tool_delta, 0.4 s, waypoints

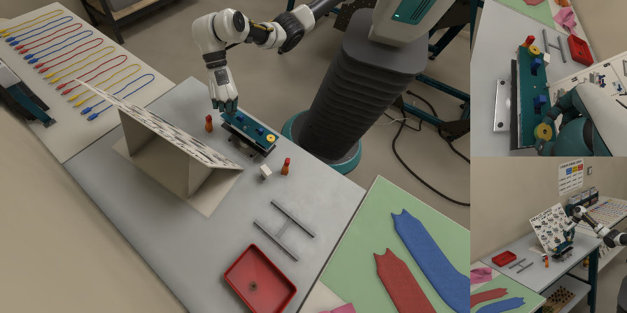R -8 520 470, 3 100 1, 32 0 -95, 9, tips 14 29 124, 17 62 126, 7 43 69, -10 40 61, -21 40 55. Base. Camera 630, 2 87 50, 100 -2 0

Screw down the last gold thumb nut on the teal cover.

R501501500500500518491t503520494i502480492m500500496r500500497l500501497 B500500500
